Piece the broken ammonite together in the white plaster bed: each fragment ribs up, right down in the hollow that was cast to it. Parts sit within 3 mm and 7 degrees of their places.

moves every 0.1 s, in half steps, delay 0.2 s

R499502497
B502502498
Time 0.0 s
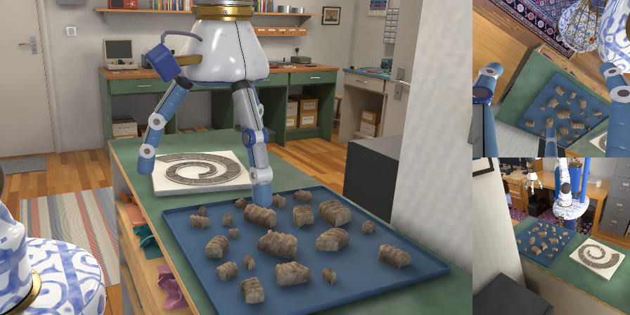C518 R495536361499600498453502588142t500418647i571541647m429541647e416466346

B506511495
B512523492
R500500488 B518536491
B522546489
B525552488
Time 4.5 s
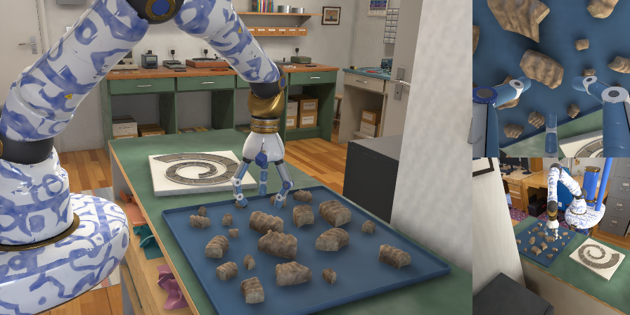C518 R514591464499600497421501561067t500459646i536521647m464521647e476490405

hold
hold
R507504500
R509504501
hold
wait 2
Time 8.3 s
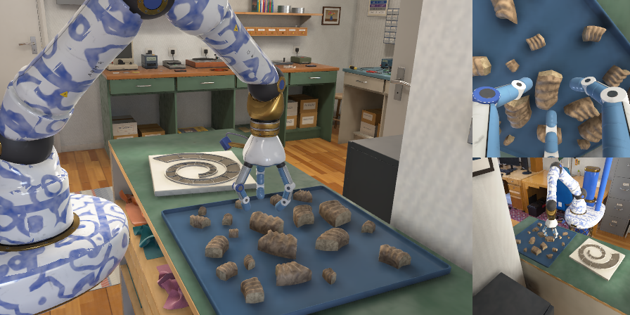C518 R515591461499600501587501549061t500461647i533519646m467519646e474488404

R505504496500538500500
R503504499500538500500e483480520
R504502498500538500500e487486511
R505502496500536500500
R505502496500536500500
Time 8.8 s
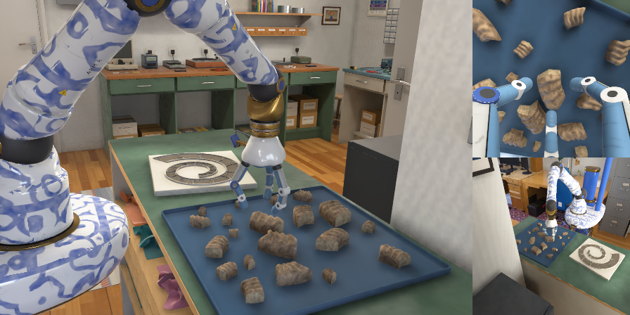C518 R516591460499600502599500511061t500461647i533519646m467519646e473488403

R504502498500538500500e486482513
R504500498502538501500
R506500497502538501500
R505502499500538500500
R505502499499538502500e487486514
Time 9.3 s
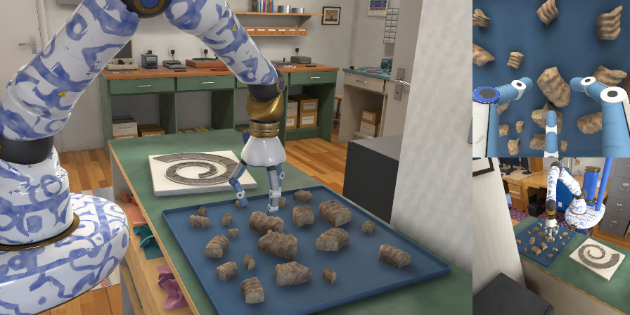C518 R516591459500600503598501479061t500461647i533519646m467519646e473488403

R505504499499536502500
R505508499500526500500
R503512502500516500500
R503510502500508500500
hold
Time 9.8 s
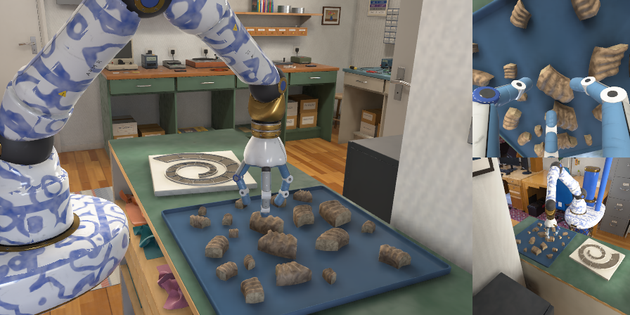C518 R517592459501600502585501447061t500461647i533519646m467519646e473488404

hold
R506500497500484500500
R509500496502468501500
R512500495502462501500
R512502495500462500500
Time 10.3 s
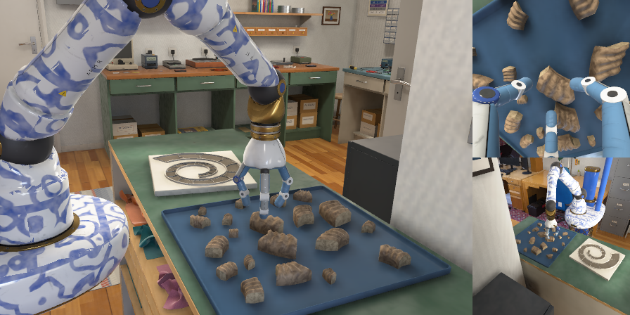C518 R517592459501600502586500449061t500461647i533519646m467519646e473488403

R509504496500462500500
R509502496499462502500
R509502496499462502500
R512502495500462500500
R510504494500462500500
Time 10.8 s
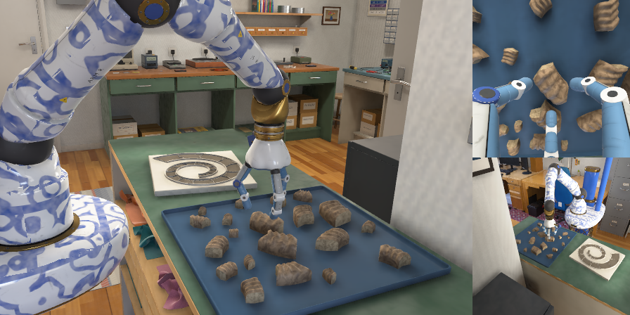C518 R518592458499600503599501483061t500461647i533519646m467519646e475492399

R509504496500462500500
R511504497500462500500
R511502497500464500500
R509502496500464500500
R508504498500464500500
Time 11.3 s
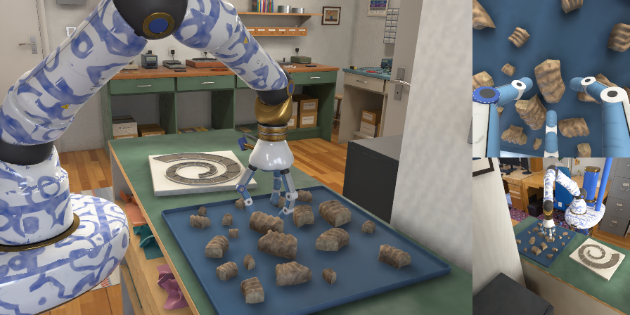C518 R520592457499600502597501523061t500461647i533519646m467519646e478496395

R508504498500472500500
R508502498500480500500
R507502500500488500500
R507502500500494500500
hold
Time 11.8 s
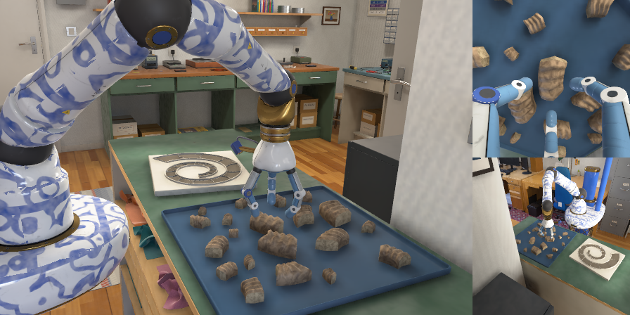C518 R521592456498600501588501548061t500461647i533519646m467519646e479498393

hold
R504504500
hold
hold
hold
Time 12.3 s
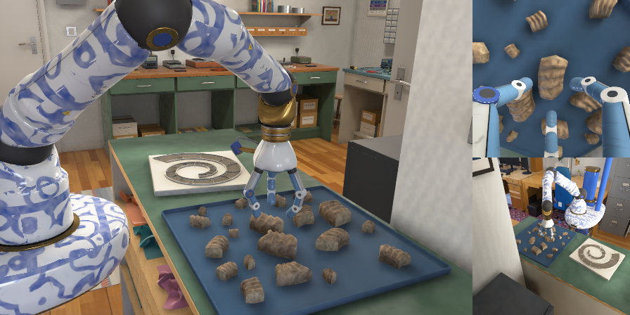C518 R521592456499600501587501549061t500461647i533519646m467519646e479498393

R504502500501484503500
R503502499501466503500
R504502498500462500500
R504500498500462500500
R505502499500462500500
R505504499500462500500
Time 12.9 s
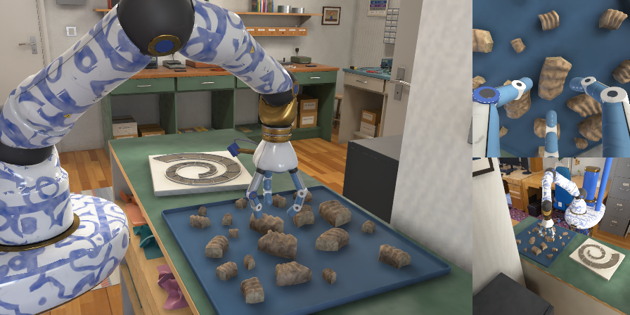C518 R520592456498600501574501568061t500461647i533519646m467519646e479501391

R503502499500462500500
R503502499499462502500
R504502500499462502500
R504502500500462500500
R504504498500462500500
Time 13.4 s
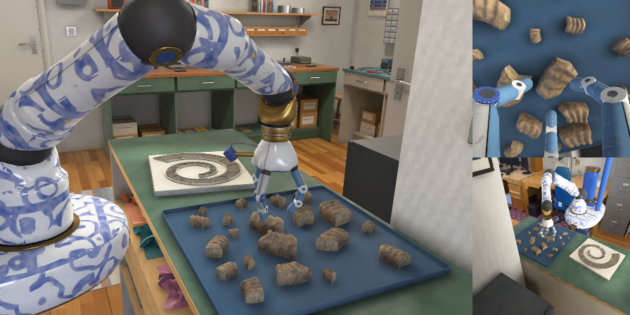C518 R520592456497600500548501588061t500461647i533519646m467519646e480503389

R504504498500462500500
R504502500500462500500
R502502501500462500500
R503502499500462500500
R504502500500462500500
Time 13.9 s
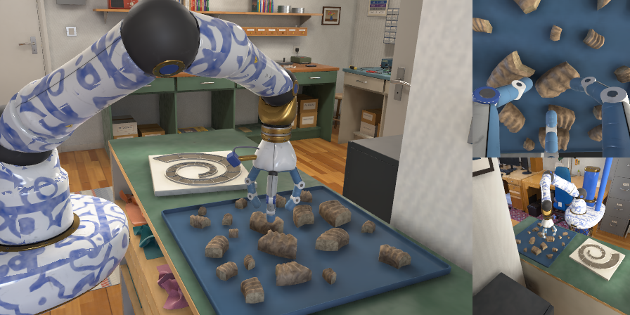C518 R520592455498600499513502599061t500461647i533519646m467519646e481506387

R504504500500462500500
R503504499499464502500
R504502498499464502500
R505502499500462500500
R505502499500462500500
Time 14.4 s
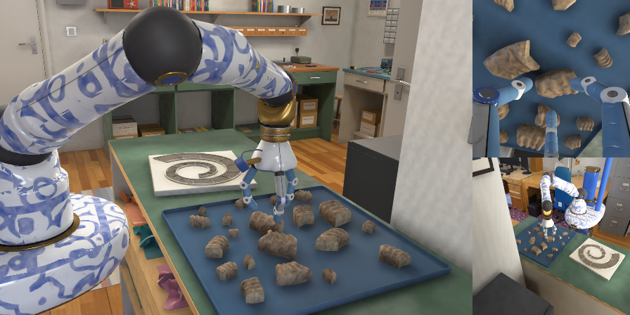C518 R519592455498600498477502597061t500461647i533519646m467519646e482509385

R504502500500462500500
R504502500502462501500
R504502498502464501500
R504502498500470500500
R504504500500478500500
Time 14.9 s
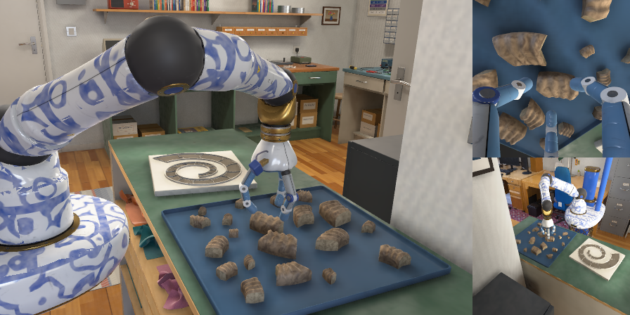C518 R519592454499600498444501583061t500461647i533519646m467519646e483512384

R504504500500488500500
R504504500500494500500
hold
hold
hold
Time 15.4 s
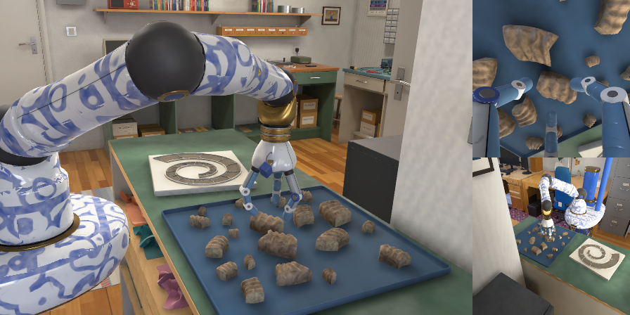C518 R519592454500600497429502571061t500461647i533519646m467519646e483513383

R502484501t500502500i498499500m502499500
R500460500t500506499i493496499m507496499
R499432495t500502500i498499500m502499500
R495412488i501500500m499500500e468446502
R485402478e459442495
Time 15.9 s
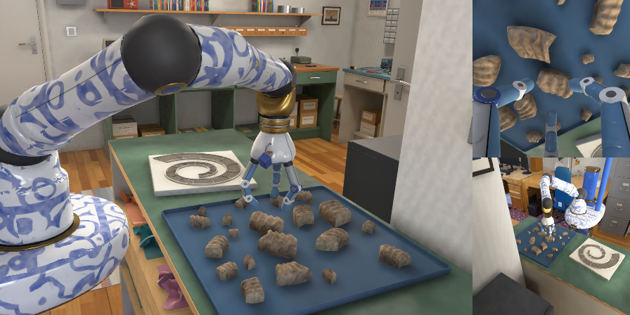C518 R518586454500600497430502571054t500464646i530518646m470518646e482511383

R478402466t500498500e450440487
R469406461t500499500
R463410460
R466416459
R475426460
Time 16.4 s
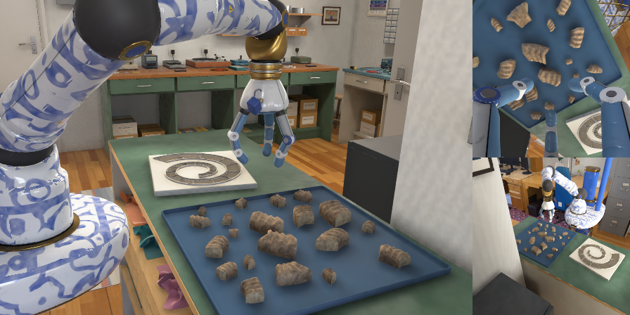C518 R510556445501600498430502571058t500463647i532518646m468518646e468497376

R486444469
R493462480
R499482490e484482507
R502496497
hold
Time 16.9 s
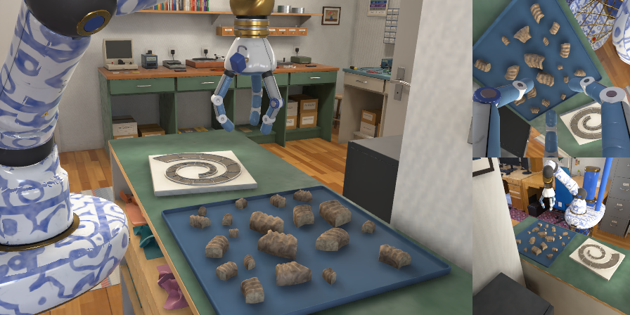C518 R505542438500600497430502571058t500463647i532518646m468518646e460493372

hold
R505500499
R506492497501500498500
R506476494503502495500e466464510
R505458491503502490500e449452512
R503442490504502486500e434444515
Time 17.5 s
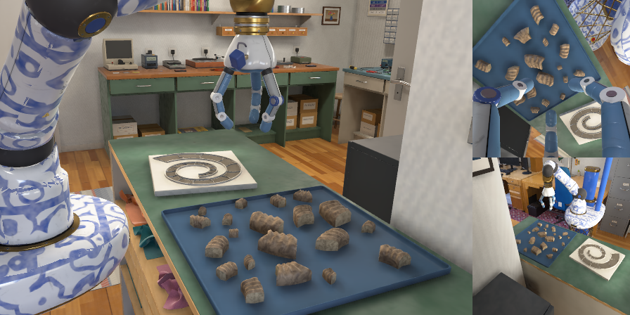C518 R505541438501600498430502571058t500463647i532518646m468518646e458492372

R502428489502502480500e419436520
R497418494501500478500e407430529
R494412503501498475500e399426543
R492412514496498475500e393428560
R493418528492496474500e395432580
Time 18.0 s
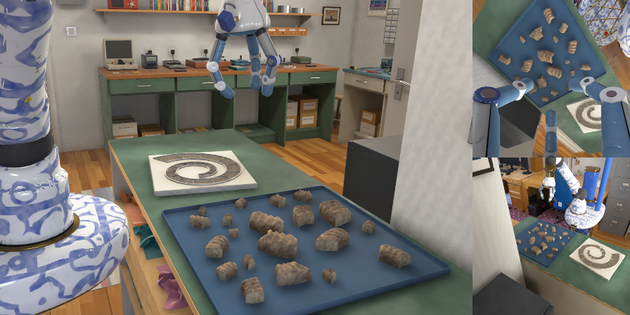C518 R504522436518598500432512572058t500463647i532518646m468518646e440478376

R496432546488492477500e406438598
R503454562483488481500e422448614
R515480574479488488500e444462625
R529508582478486494500e471476629
R547540583480484502500e501490621
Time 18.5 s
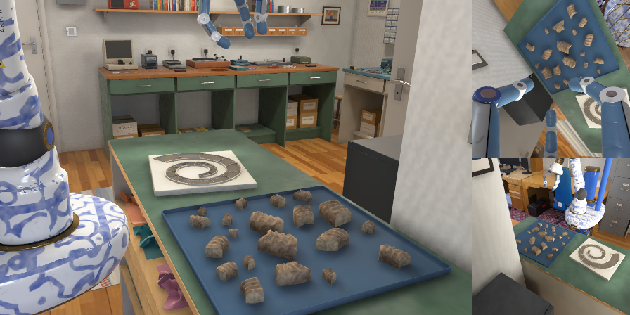C518 R503503447539592492432535564058t500463647i532518646m468518646e420464404

R560572576482486508500e528502611
R571596565485486514500e548512597
R576618551489486519500e566522582
R578632534496488523500e575528562
R574638520501490526500e578534545
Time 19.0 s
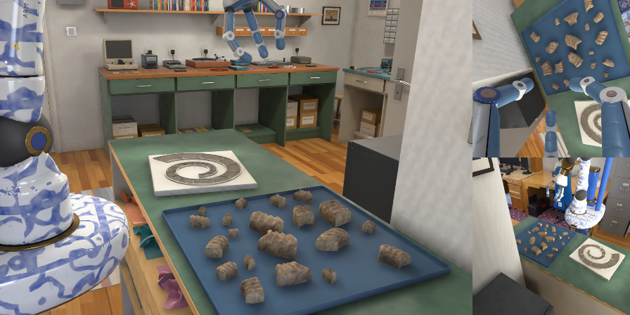C518 R516520467535592481421540547058t500463647i532518646m468518646e433466436

R568640507505492526500e576536528
R558634496509494524500e569536512
R547620490513498521500e558534499
R539602488515500518500e545528494
R532586489515500514500e533520491
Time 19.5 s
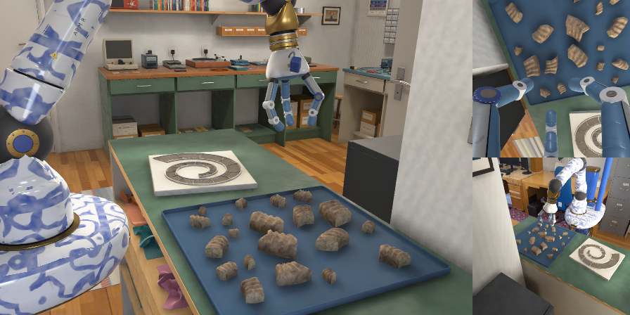C518 R532557470512598486411517542058t500463647i532518646m468518646e460480442

R525566489513500510500e518512492
R518548489509500508500e506502494
R513528494e493492500
R508512498502502501500
hold
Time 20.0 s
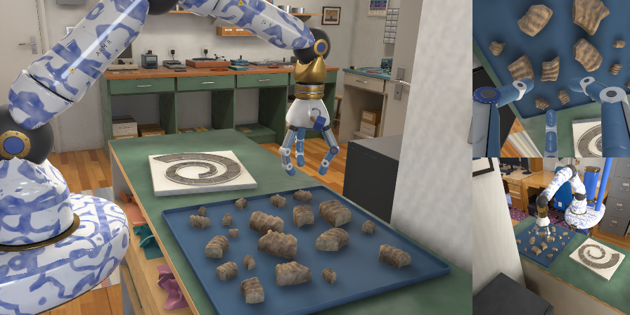C518 R538576468501600497410502543058t500463647i532518646m468518646e472487439

hold
hold
R503540499
R504576498502498501500
R505568499
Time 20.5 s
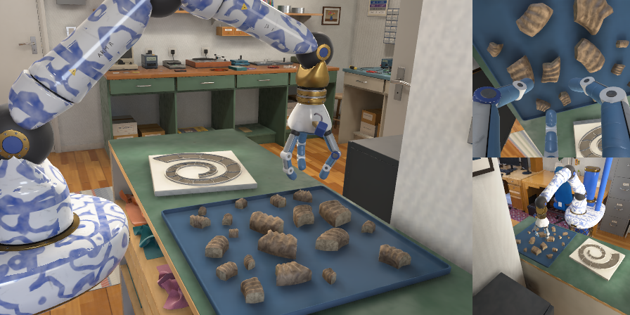C518 R538579467501600497410502544058t500463647i532518646m468518646e473488439

R504544500
R502530501
R504526500
R506518501
hold
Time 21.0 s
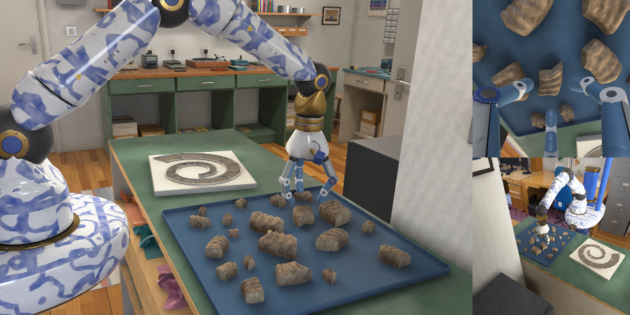C518 R538591467500600498410501543058t500463647i532518646m468518646e476492439

hold
hold
R504518500499500502500
R503536499
R503542499
R503538499
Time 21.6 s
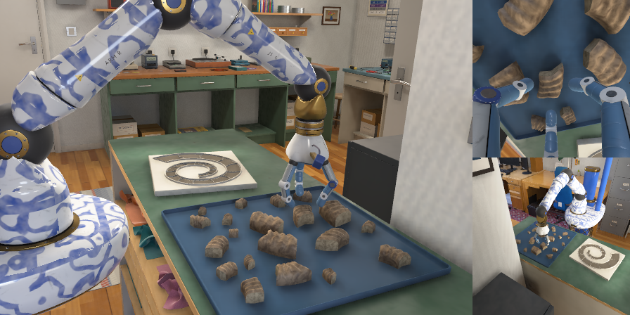C518 R538594468500600498410501543058t500463647i532518646m468518646e477494440

R505528499
R505516499
hold
hold
R504504500t500503500i498499500m502499500
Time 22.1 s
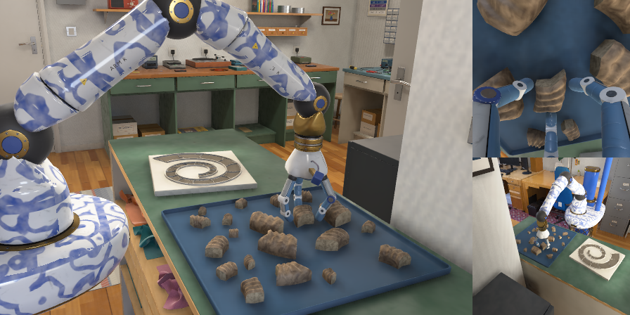C518 R538601467500600498410501543058t500463647i532518646m468518646e479496440

Rt500505500i496498500m504498500
Rt500505500
Rt500505500i496498500m504498500
Rt500499500i497498501m504498501
Ri500500501
Ri501500500m504498500
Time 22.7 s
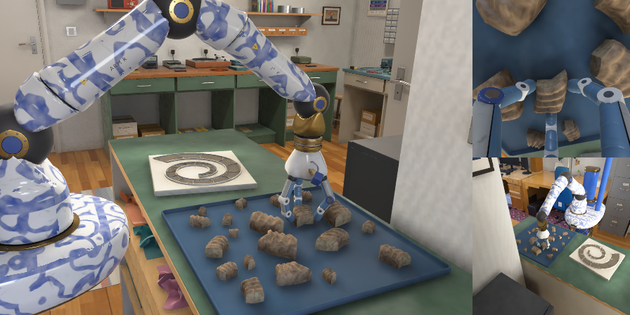C518 R538601467500600498410501543050t500467647i529517646m471516646e479496440

Rt500503499i497498499m502499499
Rt500507498i492495497m506496497
Rt500511497i488493496m510494496
Rt500511497i487492495m512493495
hold
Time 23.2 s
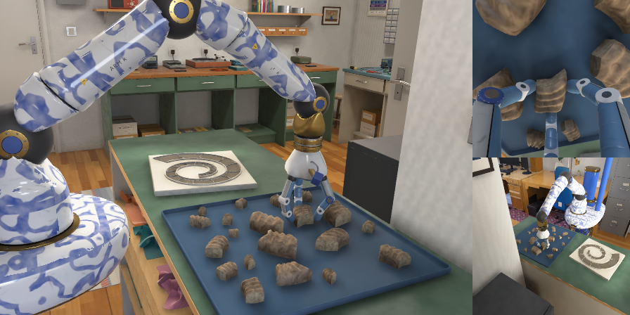C518 R538601467500600498410501543044t500468646i526516646m475514646e479496440

Ri489492496m510494496
hold
R504500500
R507496500
R507488500
R504480500
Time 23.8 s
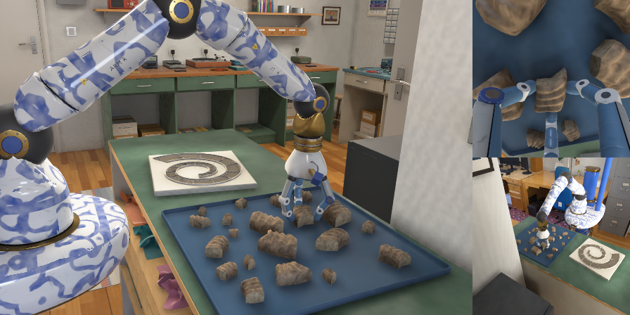C518 R538601467500600498410501543042t500469646i525516646m477513645e479496440

R503466502500504500500
R502454504500510500500i490491496m508495497
R500450512500520500500
R497456521499532502500
R491474532499538502500
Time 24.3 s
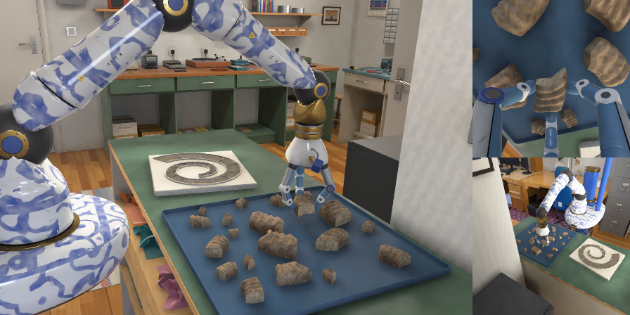C518 R537591468500600498412501548042t500469646i525516646m478513645e475492440

R487490539500538500500
R481500545500538500500e458480545
R479502548499536502500e458482548
R480502551499536502500e460484544
R481502549500538500500i490490496m507495497e460484541
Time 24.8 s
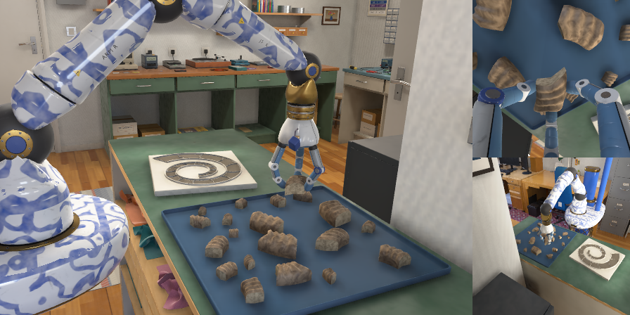C518 R533586477500600498431501573042t500469646i526516646m478513645e471490445

R479502548502538501500
R478502550502536501500
R480502551500536500500
R480502553500538500500
R481502552500538500500
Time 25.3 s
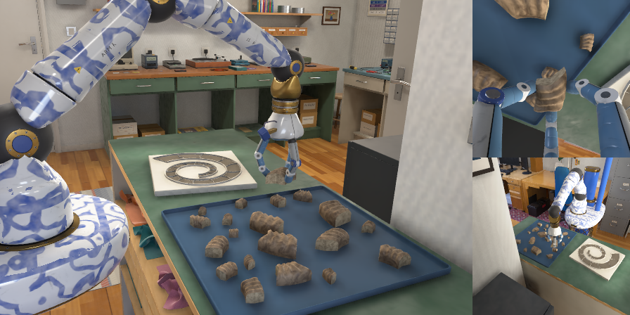C518 R526586493498600498464501593042t500469646i526515646m478513645e466490455

R481504549500536500500
R481502549502538501500
R481500549502538501500
R481500549499538502500i491489496m507496498
R480500551499536502500
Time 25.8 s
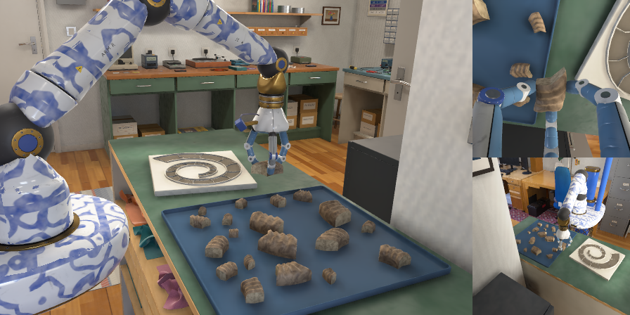C518 R520586506498600499496501600042t500469646i526515646m478513645e463491461

R479502552500536500500
R478502550500538500500
R478504550502538501500t500511497i489490495m505495498
R478506550502538501500
R481502549500536500500
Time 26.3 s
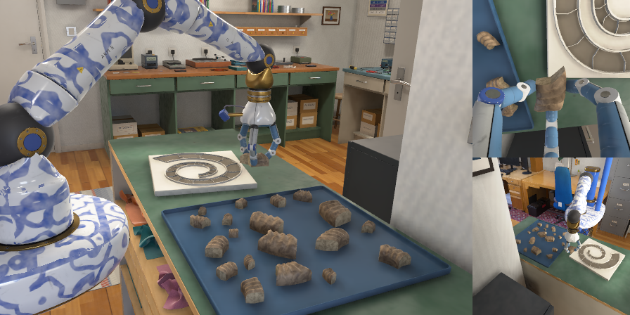C518 R513585521497600499535501594042t500468646i527514646m479513646e458496471

R480502551500536500500
R479504552500538500500
R477504551500538500500
R478502550503538499500
R480500546502538501500
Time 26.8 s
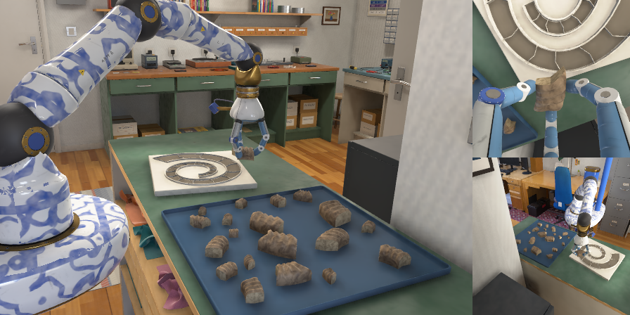C518 R507586535498600500566501575042t500468646i526514646m478512646e454501479

R481500549500536500500
R481504552500536500500
R482504547502538501500
R485502538502538501500
R487502530500538500500
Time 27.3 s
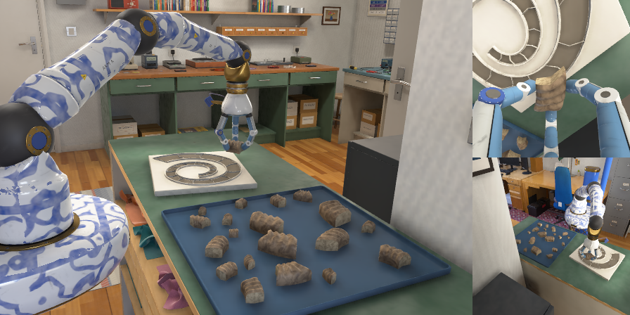C518 R501585548498600501586501551042t500468646i526514646m478512646e452508484

R490506522500536500500
R495510513502530501500t500511496m504496498
R499514506502524501500
R501528498500514500500
R502538497
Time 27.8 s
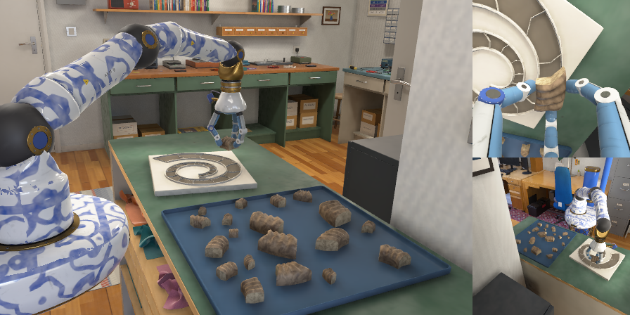C518 R498586556498600502598501519042t500468646i526514646m478512646e451514488

R503538495e473516519
R502530497
R501518498
R501508498
Ri490489495m504498499
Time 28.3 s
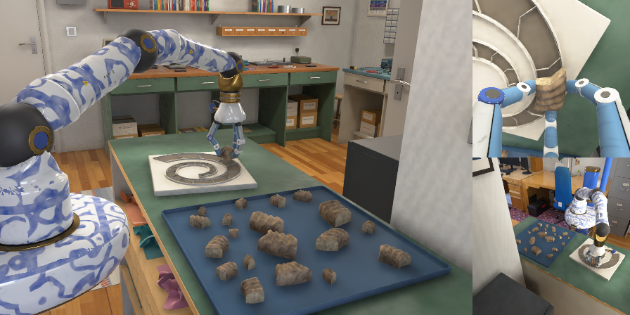C518 R498594556499600502599501513042t500469646i526515646m478512646e450517490

R502502497500502500500
hold
hold
hold
hold
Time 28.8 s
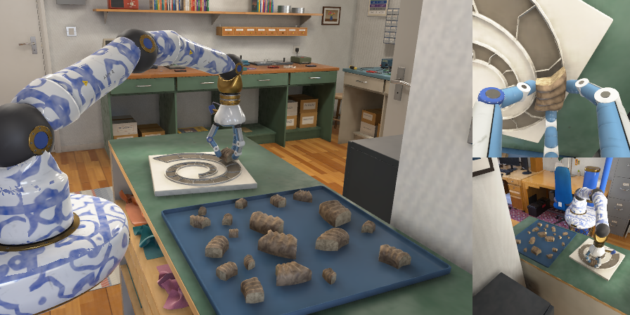C518 R497595556499600502599501512042t500469646i526515646m478513646e449517490

hold
R502502497
hold
R501502498
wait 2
R501508498500498500500
R497514501500496500500
R497516501
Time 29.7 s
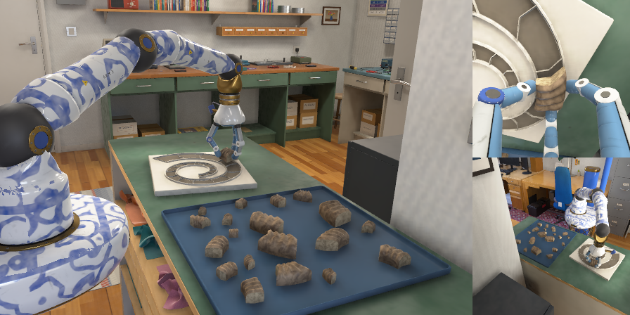C518 R497595556499600502599501513042t500469646i526515646m478513646e449517490

R500512500502498501500
R503510499
R504510500t500508498i492492497m503498499
Rt500503499i497497499m501499500
Rt500499500i501500500m500501500
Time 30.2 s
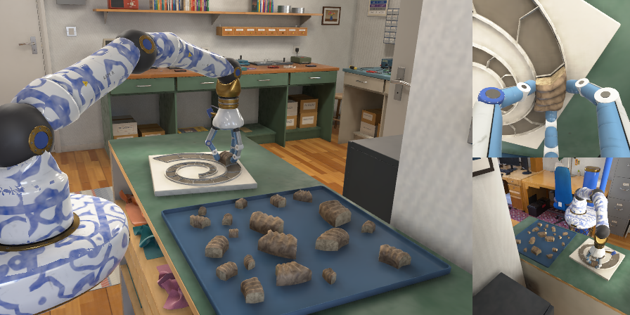C518 R496598556499600503599501515042t500469646i526515646m478512646e449518490

Rt500499500i501501500m499501500
Rt500498500i502501500m498502500
hold
hold
R499504502500494500500
R494504506500488500500
